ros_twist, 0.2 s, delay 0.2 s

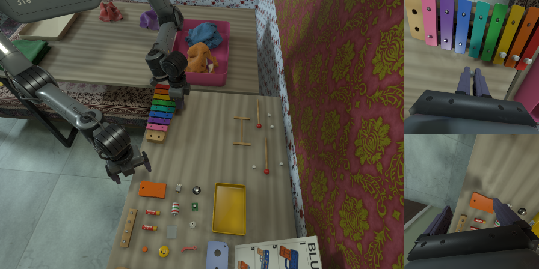R 533 31 905, 0 0 -100, 0 100 0, 94. L 300 288 884, 0 0 -100, -84 55 0, 12. Base. Camera 915 115 1618, -50 22 -84, 41 91 0

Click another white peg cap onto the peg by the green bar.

right_twist: {linear: {x: 0.000, y: 0.000, z: 0.000}, angular: {x: 0.00, y: 0.00, z: 0.00}}
right_gripper: {position: 0.094}
left_twist: {linear: {x: -0.084, y: -0.038, z: -0.036}, angular: {x: 0.00, y: 0.00, z: 0.00}}
left_gripper: {position: 0.000}
cmd_vel: {linear: {x: 0.000, y: 0.000}, angular: {z: 0.00}}
